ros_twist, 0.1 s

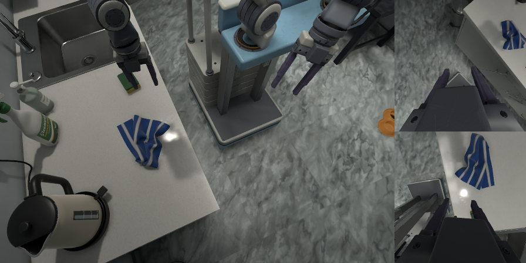R 330 -596 1127, 0 1 -100, -24 -97 -1, 53. L 539 -240 1161, 13 -36 -93, -61 -77 21, 53. Camera 754 -575 1630, -38 11 -92, 39 92 -5

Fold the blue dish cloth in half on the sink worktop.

right_twist: {linear: {x: -0.009, y: -0.086, z: 0.020}, angular: {x: 0.00, y: 0.00, z: -0.22}}
right_gripper: {position: 0.050}
left_twist: {linear: {x: -0.017, y: -0.225, z: 0.008}, angular: {x: -0.31, y: -0.24, z: -0.60}}
left_gripper: {position: 0.049}
